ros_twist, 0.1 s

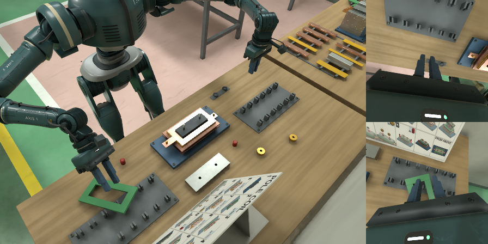R 540 -363 143, 71 -2 -70, 32 -87 36, 28. L 496 335 155, 0 -1 -100, 0 -100 1, 12. Base. Camera 941 -453 868, -46 43 -78, 67 75 1

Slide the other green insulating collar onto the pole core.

right_twist: {linear: {x: -0.073, y: -0.036, z: -0.105}, angular: {x: 0.17, y: 0.72, z: 0.05}}
right_gripper: {position: 0.068}
left_twist: {linear: {x: 0.000, y: 0.000, z: 0.000}, angular: {x: 0.00, y: 0.00, z: 0.00}}
left_gripper: {position: 0.012}
cmd_vel: {linear: {x: 0.000, y: 0.000}, angular: {z: 0.00}}
